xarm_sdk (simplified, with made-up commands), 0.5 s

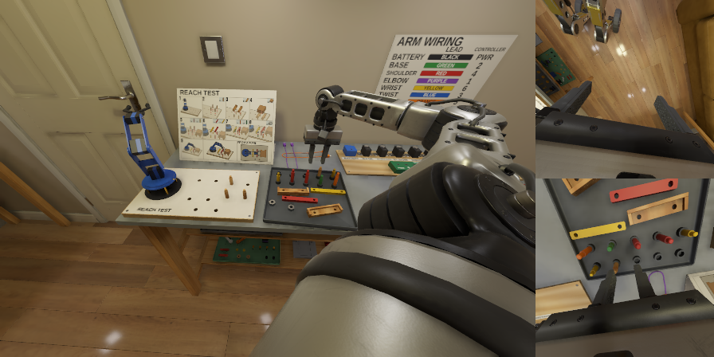R 321 -579 97, 0 0 -100, 78 62 0, 32. L 236 327 344, 0 0 -100, 0 100 0, 110. Base. Head -48 40. Camera 97 -64 454, 51 -57 -64, -75 -67 0
right.set_servo_cartesian([320.9, -578.7, 96.7, 179.9, 0.0, 128.6])
right.set_gripper_position(250)
left.set_servo_cartesian([236.2, 327.2, 343.9, -180.0, 0.0, 180.0])
left.set_gripper_position(850)
base.move(0.0, 0.0, 0.0)
head.move(-48.3, 39.8)

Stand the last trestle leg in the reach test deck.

right.set_servo_cartesian([309.7, -602.7, 79.3, 180.1, 0.1, 128.6])
left.set_servo_cartesian([236.3, 327.3, 343.4, -180.0, 0.0, 180.0])
